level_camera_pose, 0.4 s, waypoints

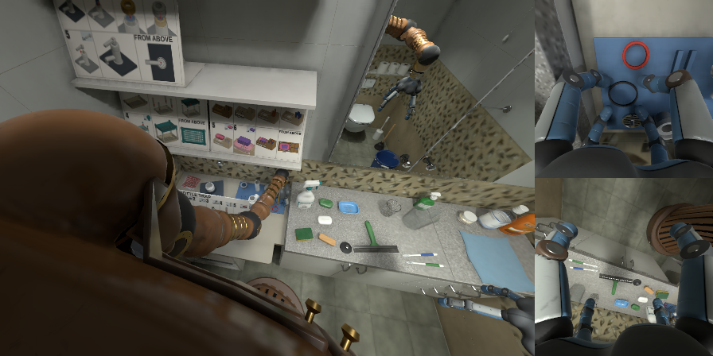R 615 645 -50, 0 100 0, -84 0 54, 195, tips 0 -110 179, 109 0 179, 0 109 179, -109 0 179. L 81 1097 610, 0 100 0, -82 0 -57, 71, tips 0 46 179, 45 0 178, 0 -45 178, -45 0 179. Base. Head 33 54. Camera 1123, 0 81 59, 100 0 0
R654661238500600500416500554195t500500500i500500500m500500500r500500500 L520774402500600500418500443071t500500500i500500500m500500500r500500500 B500500500 E500500

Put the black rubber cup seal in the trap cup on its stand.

L520775402500600500418500443060t500493500i495500500m500505500r506500500
